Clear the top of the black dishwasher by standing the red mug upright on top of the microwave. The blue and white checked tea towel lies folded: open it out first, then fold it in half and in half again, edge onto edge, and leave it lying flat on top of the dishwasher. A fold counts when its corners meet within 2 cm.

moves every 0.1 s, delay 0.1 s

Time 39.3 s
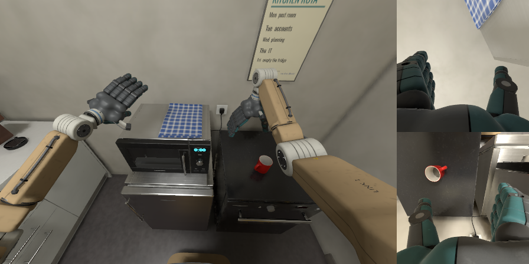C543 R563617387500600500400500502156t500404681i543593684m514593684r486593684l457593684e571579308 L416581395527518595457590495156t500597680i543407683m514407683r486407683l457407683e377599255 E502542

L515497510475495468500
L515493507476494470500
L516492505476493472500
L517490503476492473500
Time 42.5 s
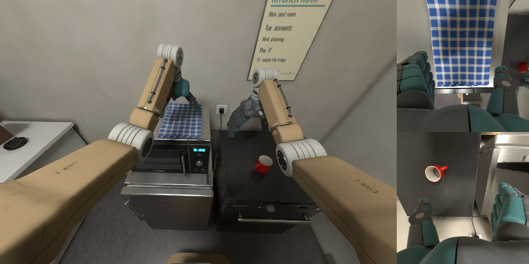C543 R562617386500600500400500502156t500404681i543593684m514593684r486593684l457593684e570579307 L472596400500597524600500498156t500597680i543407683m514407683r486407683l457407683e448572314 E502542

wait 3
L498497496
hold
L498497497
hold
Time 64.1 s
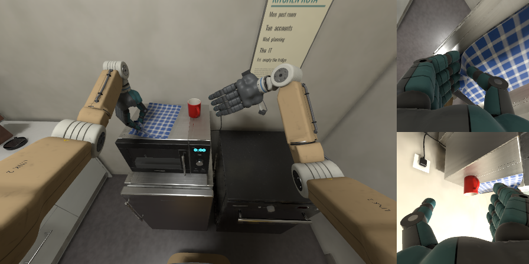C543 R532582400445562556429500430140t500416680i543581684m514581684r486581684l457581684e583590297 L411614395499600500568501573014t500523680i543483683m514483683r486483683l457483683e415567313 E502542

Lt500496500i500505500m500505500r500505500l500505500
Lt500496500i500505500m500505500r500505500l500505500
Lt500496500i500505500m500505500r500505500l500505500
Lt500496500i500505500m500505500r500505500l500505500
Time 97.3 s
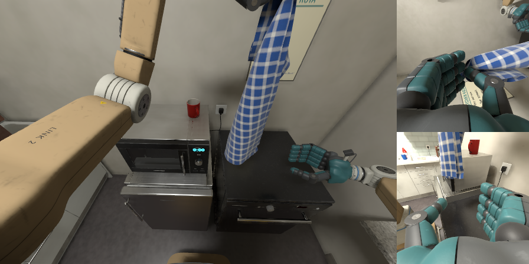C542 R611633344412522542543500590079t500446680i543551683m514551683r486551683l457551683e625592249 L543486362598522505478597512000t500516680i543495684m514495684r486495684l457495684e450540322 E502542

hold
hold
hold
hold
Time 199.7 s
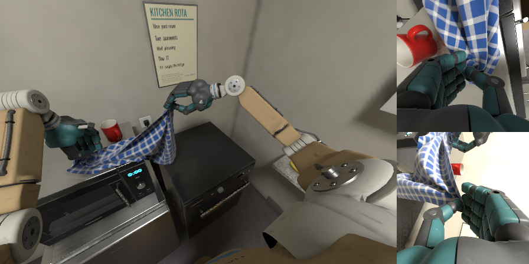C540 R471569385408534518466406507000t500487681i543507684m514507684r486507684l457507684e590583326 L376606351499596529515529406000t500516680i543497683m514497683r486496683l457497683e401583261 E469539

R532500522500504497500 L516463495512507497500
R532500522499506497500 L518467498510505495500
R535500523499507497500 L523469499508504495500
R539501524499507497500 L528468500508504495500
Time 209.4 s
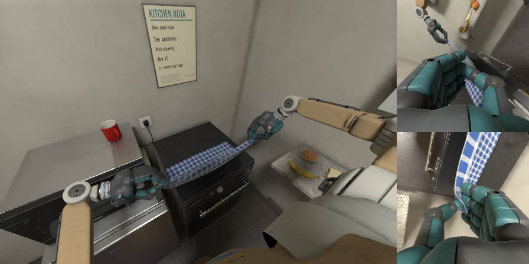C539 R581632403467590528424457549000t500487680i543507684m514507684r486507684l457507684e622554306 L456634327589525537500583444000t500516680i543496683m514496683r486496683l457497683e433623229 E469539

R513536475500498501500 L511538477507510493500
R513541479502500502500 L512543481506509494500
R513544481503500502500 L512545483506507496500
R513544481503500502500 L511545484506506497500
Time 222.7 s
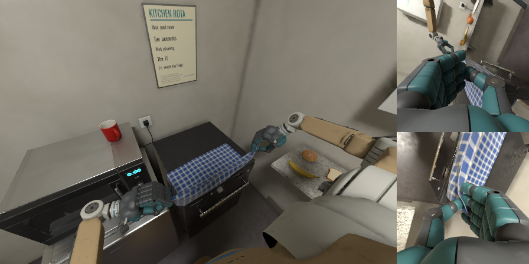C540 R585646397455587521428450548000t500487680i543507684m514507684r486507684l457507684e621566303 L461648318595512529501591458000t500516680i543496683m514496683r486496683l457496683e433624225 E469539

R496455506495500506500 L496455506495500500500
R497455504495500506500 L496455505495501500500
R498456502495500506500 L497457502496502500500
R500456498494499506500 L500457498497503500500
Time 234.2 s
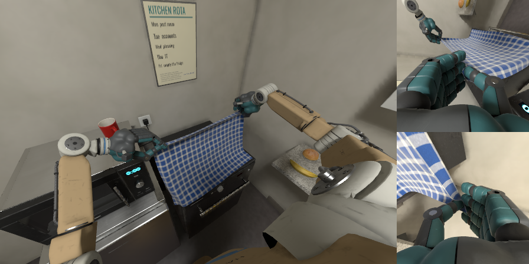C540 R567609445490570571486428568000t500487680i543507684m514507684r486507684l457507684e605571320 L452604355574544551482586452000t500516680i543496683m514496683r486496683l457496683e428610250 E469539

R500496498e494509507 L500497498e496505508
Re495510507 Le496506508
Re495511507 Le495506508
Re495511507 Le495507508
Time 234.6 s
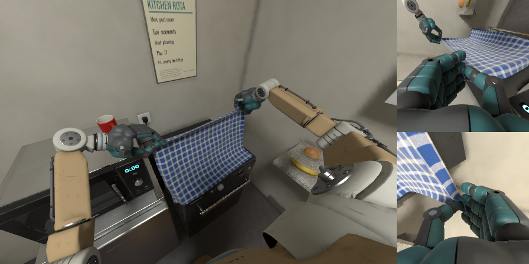C540 R567604445490570571486428568000t500487680i543507684m514507684r486507684l457507684e606568320 L452598355574544551482586452000t500516680i543496683m514496683r486496683l457496683e427608251 E469539

Re495512507 Le495507509
Re495512507 Le494508509
Re494513507 Le494508509
R501497498e494514508 L499498497e494509509
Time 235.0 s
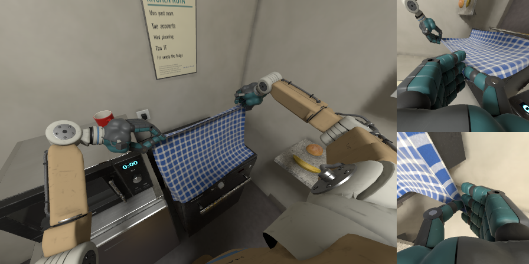C540 R567597445490570571486428568000t500487680i543507684m514507684r486507684l457507684e607564321 L452591355574544551482586452000t500516680i543496683m514496683r486496683l457496683e425605253 E469539

Re494514508 Le493509510
Re494515508 Le493509510
Re494516508 Le493509511
Re493517508 Le492509511
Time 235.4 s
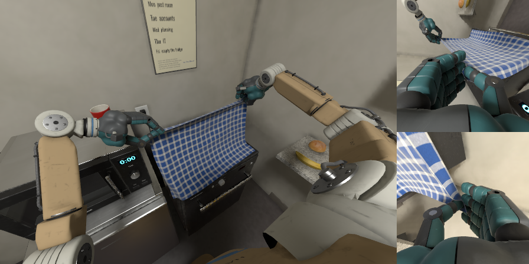C540 R567588445490570571486428568000t500487680i543507684m514507684r486507684l457507684e608558322 L452583355574544551482586452000t500516680i543496683m514496683r486496683l457496683e422602256 E469539

Re493517509 Le493509511
Re493517509 Le493508511
Re492517508 Le493508511
Re492518509 Le494508511
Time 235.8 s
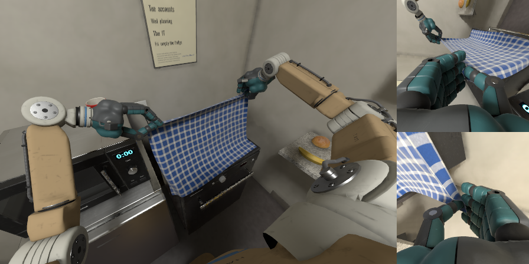C540 R567579444490570571486428568000t500487680i543507684m514507684r486507684l457507684e608553323 L452573355574544551483586452000t500516680i543496683m514496683r486496683l457496683e419598259 E469539

R500497498e491518509 Le493507510
Re491519509 L499499497e493507510
Re491519509 Le493507510
Re491520509 Le493507511
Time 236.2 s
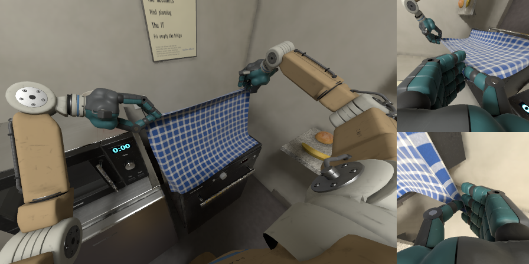C540 R568569444490570571486428568000t500487680i543507684m514507684r486507684l457507684e608548325 L452564354574544551482586452000t500516680i543496683m514496683r486496683l457496683e416593263 E469539

Re490520510 L500498498e493506511
Re490520510 Le493506511
Re489520510 Le494505510
Re489520510 Le494505510
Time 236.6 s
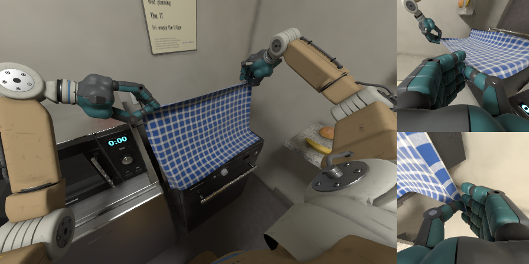C540 R568560444490570571486428568000t500487680i543507684m514507684r486507684l457507684e607544326 L453554354574544551483586452000t500516680i543496683m514496683r486496683l457496683e413587266 E469539

Re489521511 Le494505510
Re488521511 Le494505510
Re488521512 Le494504510
Re487521512 Le494504510
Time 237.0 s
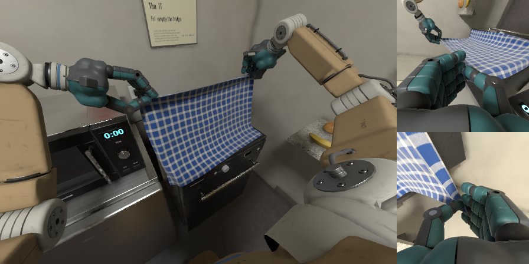C540 R568550443490570571486428568000t500487680i543507684m514507684r486507684l457507684e606540327 L453545353574544551483586452000t500516680i543496683m514496683r486496683l457496683e410581268 E469539

Re486521512 Le495504509
Re486520513 Le495504509
Re486520513 Le496504509
Re485520513 L499499498e496504509
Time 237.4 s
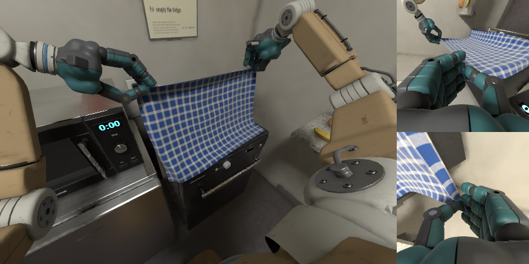C540 R569541442490570571486428568000t500487680i543507684m514507684r486507684l457507684e604537329 L454535353574544551483586452000t500516680i543496683m514496683r486496683l457496683e407574271 E469539

Re485520513 Le496504509
Re485519513 Le497503508
Re486517512 Le498502507
R500499498e486515511 L500498497e499502506
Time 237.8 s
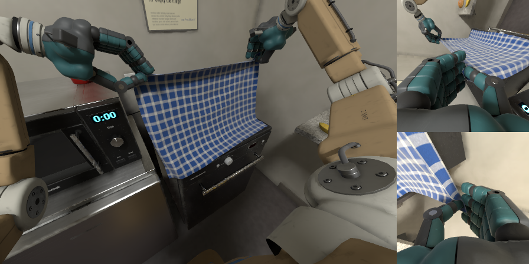C540 R570532441490570571486428568000t500487680i543507684m514507684r486507684l457507684e601534331 L454527352574544551483586452000t500516680i543496683m514496683r486496683l457496683e405567272 E469539

Re487513511 L500499497e499502506
Re487512510 Le500502505
Re488511510 Le500501505
Re488511509 L499499498e500501505
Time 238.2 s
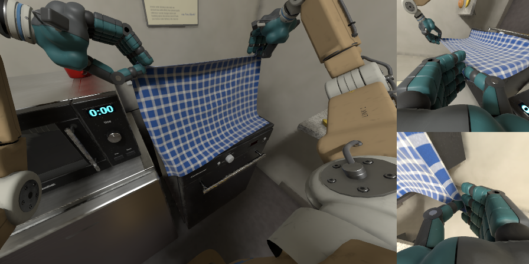C540 R570527440490570571486428568000t500487680i543507684m514507684r486507684l457507684e599532332 L455521351574543551483586452000t500516680i543496683m514496683r486496683l457496683e404562273 E469539

L499499498500500500500e500501504
R500499497 Le501501504
hold
Re490507507 L500499497e502501503
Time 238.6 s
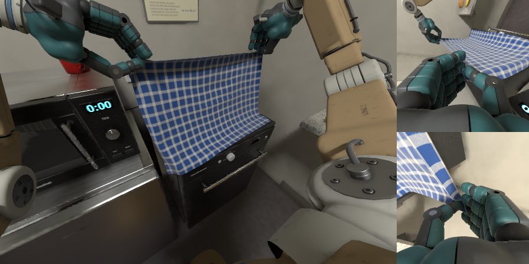C540 R571523440490570571486428568000t500487680i543507684m514507684r486507684l457507684e597531333 L455517350574544551483586452000t500516680i543496683m514496683r486496683l457496683e403559274 E469539

hold
R500500498 L499500498
hold
hold
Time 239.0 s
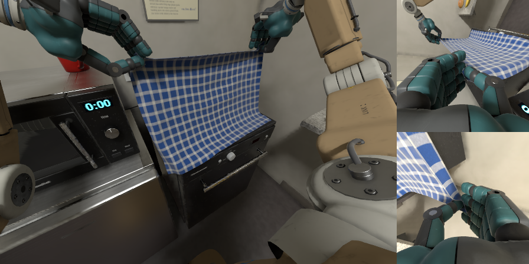C540 R571522440490570571486428568000t500487680i543507684m514507684r486507684l457507684e597531334 L456516350574544551483586452000t500516680i543496683m514496683r486496683l457496683e403558274 E469539

hold
hold
hold
hold
hold
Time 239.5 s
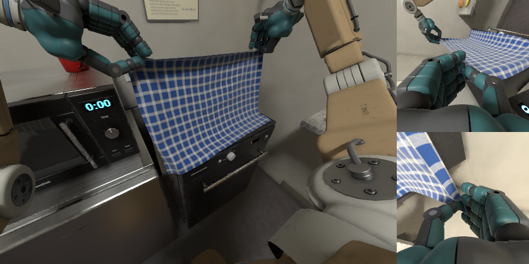C540 R571522440490570571486428568000t500487680i543507684m514507684r486507684l457507684e597531334 L456517350574544551483586452000t500516680i543496683m514496683r486496683l457496683e403559274 E469539

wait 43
L499497498
R500497498
Re488507509 Le501499504
R500497497e485510511 Le500500506
Re483512512 L499498498e499501506
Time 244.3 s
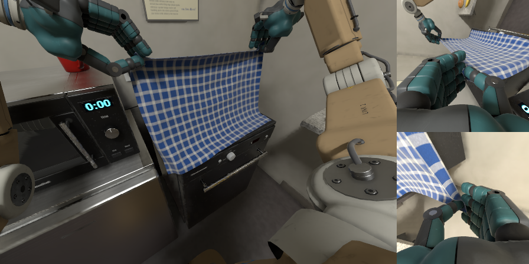C540 R571521440490569571486428568000t500487680i543507684m514507684r486507684l457507684e596531334 L456516350574544551483586452000t500516680i543496683m514496683r486496683l457496683e403558274 E469539

R500497498e483511512 Le499500506
Re482512512 Le499501506
R500498497e483511511 L500498497e500502506
Re485509510 Le500502505
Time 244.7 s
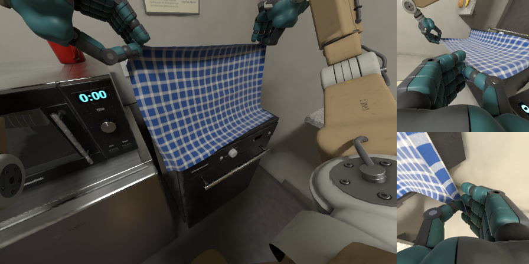C540 R572513438490570571486428568000t500487680i543507684m514507684r486507684l457507684e593527336 L456508348574544551483586452000t500516680i543496683m514496683r486496683l457496683e402551275 E469539

R500499498
hold
hold
L500500498
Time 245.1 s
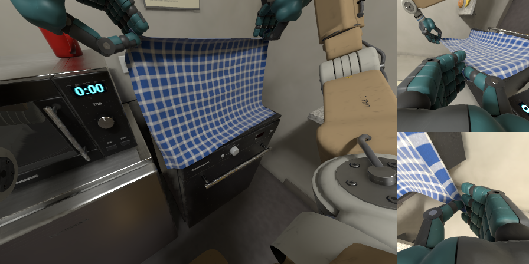C540 R572510437490570571486428568000t500487680i543507684m514507684r486507684l457507684e591526336 L457504348574544551483586452000t500516680i543496683m514496683r486496683l457496683e402548275 E469539

hold
L499499498
hold
hold
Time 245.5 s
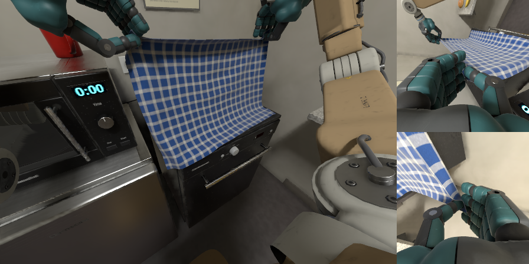C540 R572510437490570571486428568000t500487680i543507684m514507684r486507684l457507684e591526336 L457505348574543551483586452000t500516680i543496683m514496683r486496683l457496683e402548275 E469539

hold
hold
hold
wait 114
R500500498500500500500 L499501498503499502500
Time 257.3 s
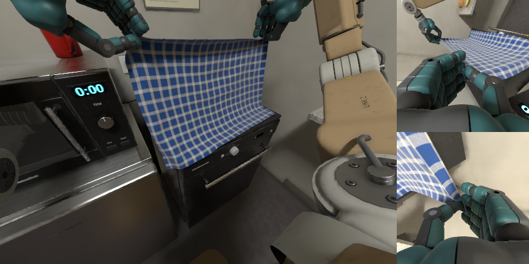C540 R572510437490570571486428568000t500488680i543507684m514507684r486507684l457507684e591526336 L457505348574543551483586452000t500516680i543496683m514496683r486496683l457496683e402548275 E469539

R500503498499499500500 L500504499505498503500
R501507499 L500506499507496505500
R501509499499499500500 L500507499509495506500
R501510499499499501500 L501508498511495507500
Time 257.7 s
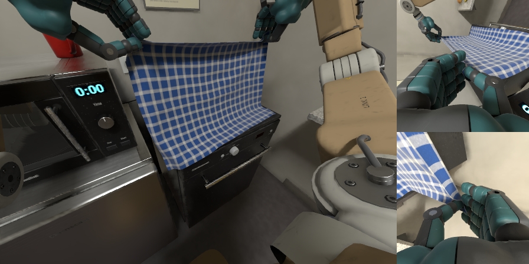C540 R572512438489570570485429569000t500488680i543507684m514507684r486507684l457507684e592526336 L457507348571543556480588457000t500516680i543496683m514496683r486496683l457496683e403551275 E469539

R500511499 L501508499511495507500
R500513499499500501500 L501509499511495507500
R501514500499499500500 L501510499511495507500
R501514499499499500500 L501511498511495508500
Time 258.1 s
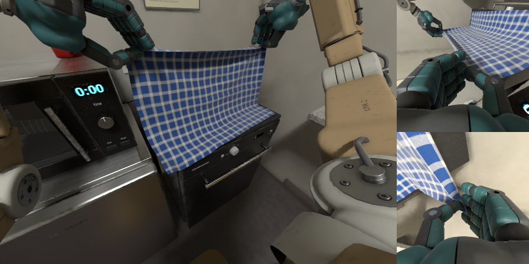C540 R572518438488571569485430570000t500488680i543507684m514507684r486507684l457507684e594528335 L457511349561540568474592469000t500516680i543496683m514496683r486496683l457496683e406560275 E469539

R500514499499499501500 L501511498510495508500
R500514498499499501500 L501513497509496507500
R501514498499499500500 L501515496508497507500
R500514498498499499500 L500518495507497507500
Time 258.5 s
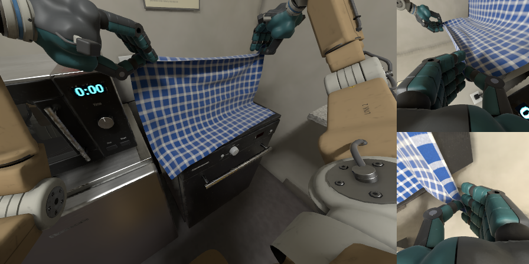C540 R573525439486573567485431571000t500488680i543507684m514507684r486507684l457507684e597531333 L458517349552536578465592481000t500516680i543496683m514496683r486496683l457496683e413571274 E469539

R500514498497498499500 L500519495506498507500
R500514497496497498500 L501521495504499506500
R500514497496497498500 L501522495502500506500
R500515497497497498500 L501522495501500505500
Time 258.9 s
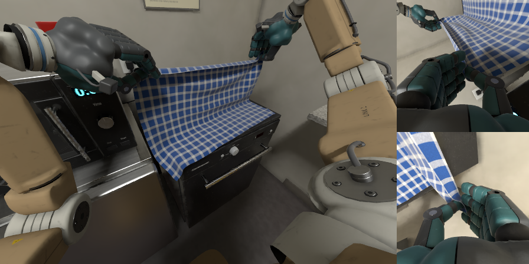C540 R573532439486576564481435574000t500488680i543507684m514507684r486507684l457507684e597533333 L458526348546533582456589488000t500516680i543496683m514496683r486496683l457496683e423582272 E469539

R500516497497497498500 L500521495500500504500
R501516496497497497500 L500522495498501504500
R500516496496497497500 L499522496497502503500
R500517496496498498500 L499521495496503502500
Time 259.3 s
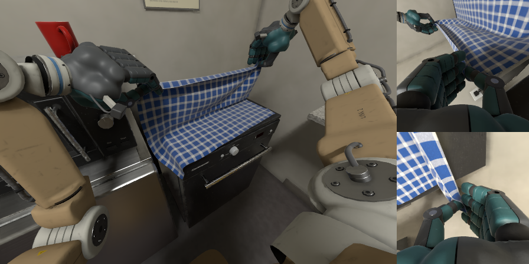C540 R573540439486580559475439576000t500488680i543507684m514507684r486507684l457507684e597535333 L458536346544536582450586489000t500516680i543496683m514496683r486496683l457496683e431590269 E469539

R500517495497498498500 L499521493495504502500
R501518494497497498500 L500521492494504501500
R501517495497497498500 L500520492493503501500
R501510496 L500511495
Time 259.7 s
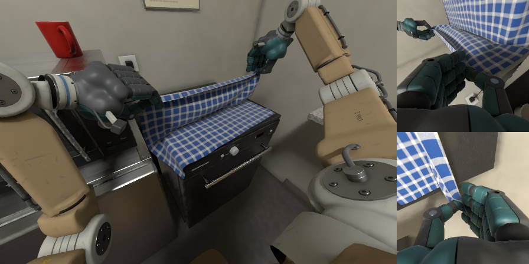C540 R573548437486583554470444578000t500488680i543507684m514507684r486507684l457507684e597538333 L459546344548543577448584486000t500516680i543496683m514496683r486496683l457496683e433595265 E469539

R500502497
hold
L499498497
hold
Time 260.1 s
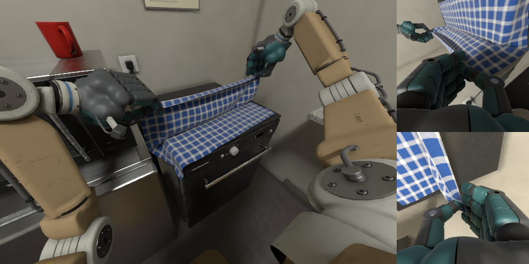C540 R573551437486584552469446578000t500488680i543507684m514507684r486507684l457507684e598539333 L459549343548546575447583483000t500516680i543496683m514496683r486496683l457496683e433595265 E469539

hold
hold
hold
hold
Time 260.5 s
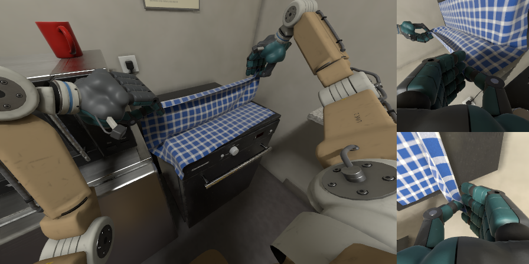C540 R573551437486584552469446578000t500488680i543507684m514507684r486507684l457507684e598539333 L459550343548546575447583483000t500516680i543496683m514496683r486496683l457496683e433595265 E469539

hold
hold
hold
hold
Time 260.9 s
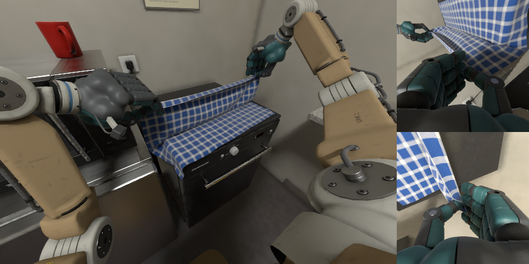C540 R573551437486584552469446578000t500488680i543507684m514507684r486507684l457507684e598539333 L459550343548546575447583483000t500516680i543496683m514496683r486496683l457496683e433595265 E469539

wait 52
R501492491 L504493489499501499500
R502485484501500500500 L508487480499501498500
R503477482502500500500 L510478476501500497500
R503471486503500500500 L510471478503500497500
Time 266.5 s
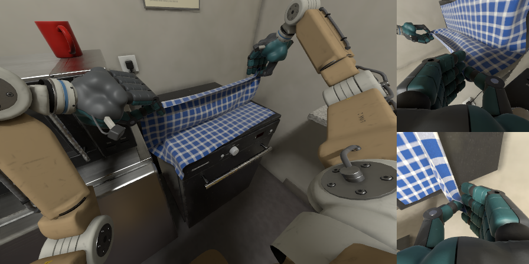C540 R573549434486584553469446578000t500488680i543507684m514507684r486507684l457507684e601537331 L461547339549546574448584483000t500516680i543496683m514496683r486496683l457496683e433595265 E469539

R499464496504500501500 L506465487504501497500
R493461506505500502500 L500463498505500497500
R486465522505500502500 L493466514505498498500
R482473533505500501500 L488472526505496498500
